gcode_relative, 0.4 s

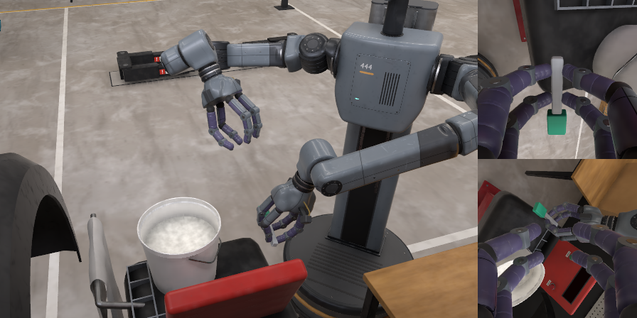R 559 -266 337, 16 57 -80, 2 81 58, 41, tips 22 -30 176, 22 30 176, -22 30 176, -22 -30 175. L 640 -133 120, 14 -35 -92, 62 -69 36, 10, tips 22 14 175, 22 -16 175, -22 -15 175, -22 15 175. Camera 1432 171 933, -74 -38 -56, -45 89 0

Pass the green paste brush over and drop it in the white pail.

T1 G91 G1 X6.0 Y20.3 Z-6.5 A4.6 B-1.4 C-0.3 S41.6
T2 G91 G1 X-3.4 Y-2.1 Z45.5 A-6.2 B-5.8 C-12.0 S0.0
